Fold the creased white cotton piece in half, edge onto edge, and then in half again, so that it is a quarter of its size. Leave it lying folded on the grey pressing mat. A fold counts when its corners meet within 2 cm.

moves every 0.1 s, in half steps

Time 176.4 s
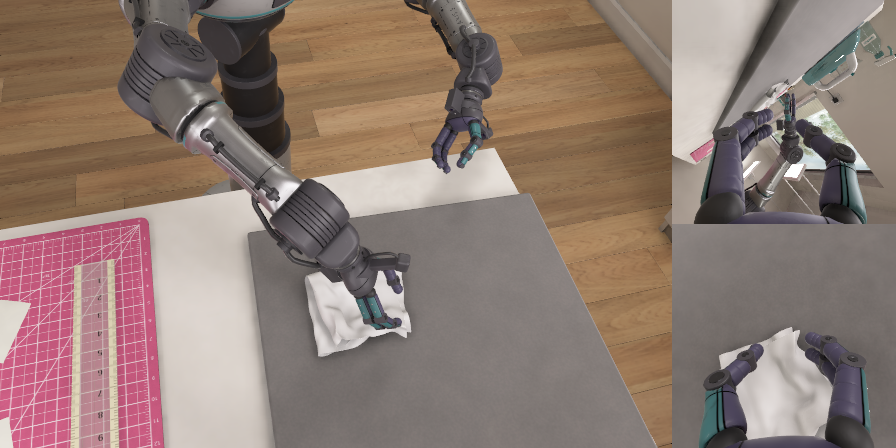C555 R523650329557581485475500403032t500478596i508521597m492522597e459602372 L547646383471529409561433459018t500515596i508486597m492486597e540629474

R494500496504520505500t500506500i500495500m500495500
R493500494504522505500i500496500m500495500
R495500494504524505500t500504499i500497500m500498500
R493500494505526506500t500509497i500493498m500494498
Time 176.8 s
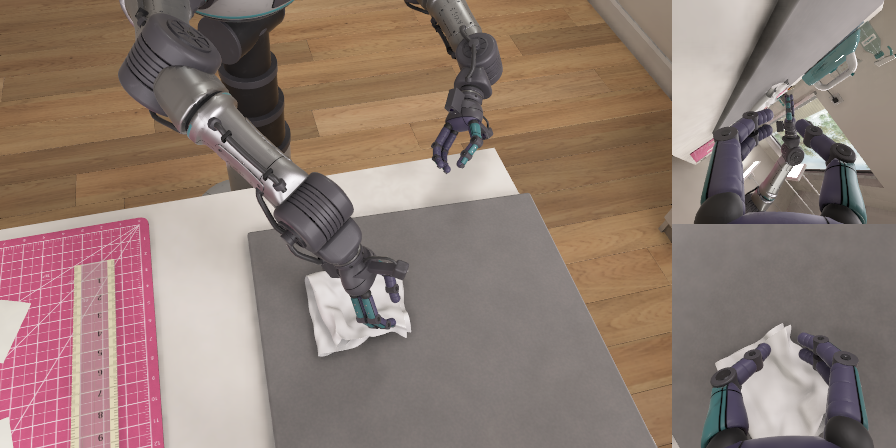C555 R521651328551583479459503409021t500484596i508516597m492517597e460600373 L547646383471529409561433459018t500515596i508486597m492486597e540629474

R493500494503528507500t500502500i500499500m500499500
R493502494503528507500t500498500m500499500
R492502493505528506500t500496501
R492502493506530508500
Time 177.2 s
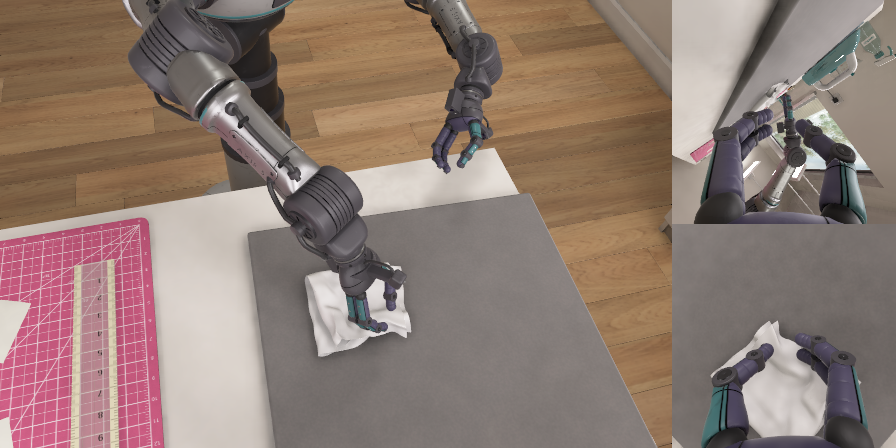C555 R520651326541587472440503420018t500485596i508515597m492515596e464597375 L547646383471529409561433459018t500515596i508486597m492486597e540629474

R492502493506530508500
R493504494505528506500
R493504494505528506500
R494504492505526506500
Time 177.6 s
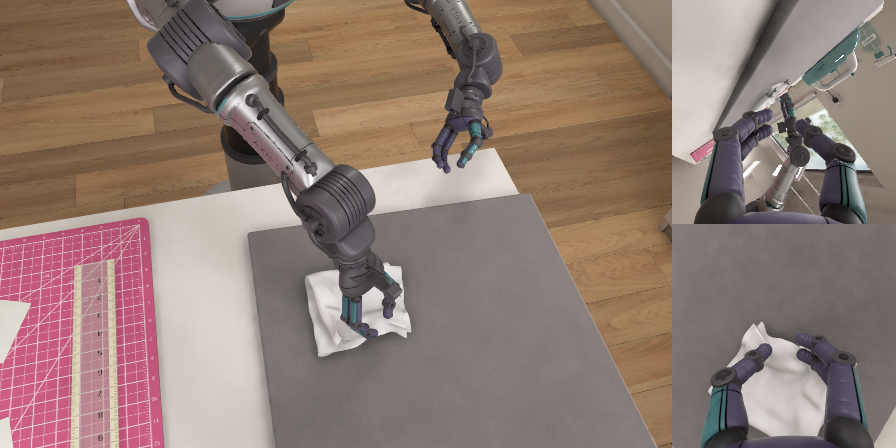C555 R518652325530590468423502436019t500484596i508515597m492515596e469597377 L547646383471529409561433459018t500515596i508486597m492486597e540629474

R495502494504526505500
R495502494504524505500
R496502495503520505500
R496502495503518505500
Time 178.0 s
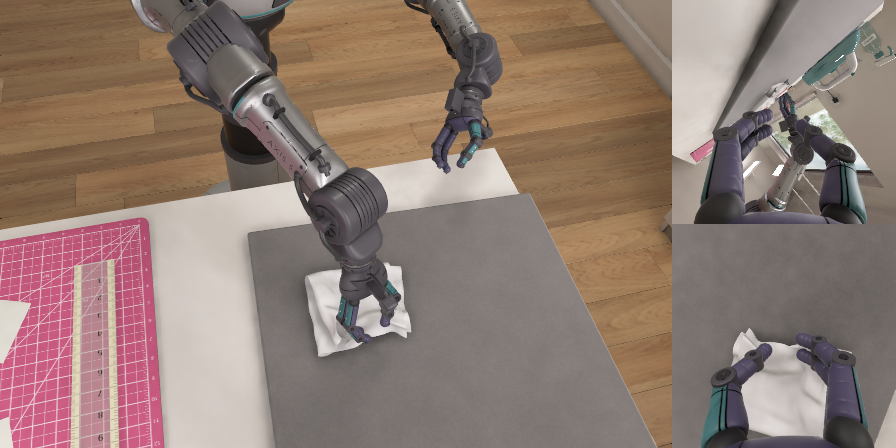C555 R517653323520592466413501451019t500484596i508515597m492515596e473599378 L547646383471529409561433459018t500515596i508486597m492486597e540629474

R496502495504516503500
R497502499501508502500
hold
R500498500500500500500
